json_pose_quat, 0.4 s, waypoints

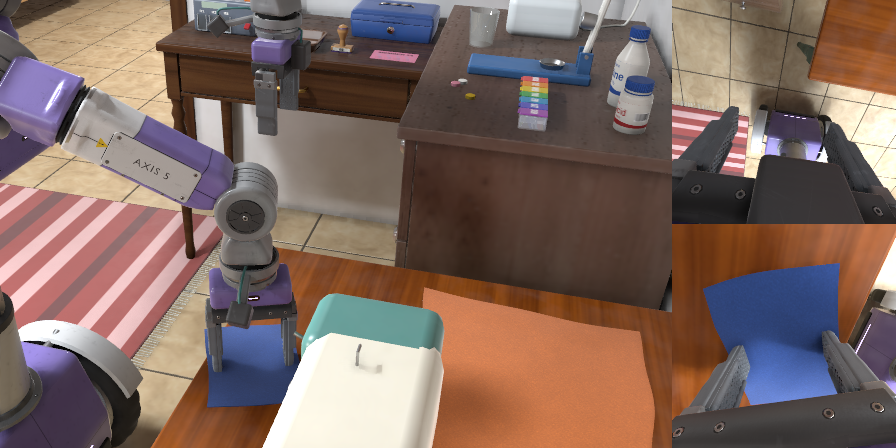R 613 -173 774, 0 0 -100, -92 -40 0, 78. L 543 152 966, 0 0 -100, 0 -100 0, 94. Camera 872 -837 1390, -20 84 -51, 97 25 3
{"right": {"position": [0.613, -0.173, 0.774], "rotation": [0.000, -0.837, 0.547, 0.001], "gripper": 0.078}, "left": {"position": [0.543, 0.152, 0.966], "rotation": [0.000, 1.000, 0.000, 0.001], "gripper": 0.094}}

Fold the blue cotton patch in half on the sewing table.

{"right": {"position": [0.614, -0.173, 0.769], "rotation": [-0.005, -0.837, 0.547, 0.003], "gripper": 0.073}, "left": {"position": [0.544, 0.152, 0.965], "rotation": [0.000, 1.000, 0.000, 0.000]}}
